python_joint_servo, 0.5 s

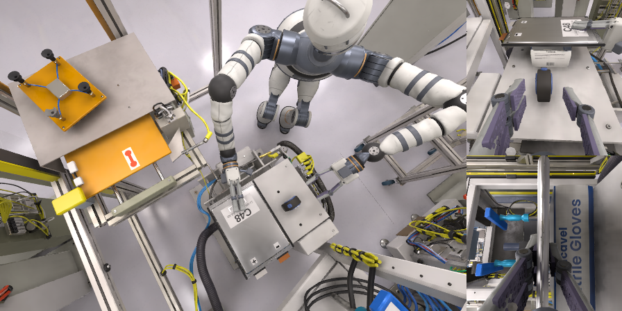R joints 149 18 13 90 -39 66 87, 700 -159 81, 91 41 -1, -1 0 -100, 11. L joints 169 47 35 119 8 12 -79, 570 113 115, 63 -58 -52, -68 -73 0, 54. Torso joints 140. Camera 753 -206 899, -29 -2 -96, -22 97 5
right.servo_j([2.597, 0.306, 0.224, 1.579, -0.682, 1.149, 1.514])
right.gripper.move(0.011)
left.servo_j([2.957, 0.824, 0.615, 2.082, 0.144, 0.201, -1.378])
left.gripper.move(0.054)
torso.move(0.140)

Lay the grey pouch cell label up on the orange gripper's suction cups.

right.servo_j([2.688, 0.255, 0.340, 1.778, -0.325, 1.294, 1.266])
right.gripper.move(0.000)
left.servo_j([2.955, 0.825, 0.616, 2.083, 0.142, 0.203, -1.379])
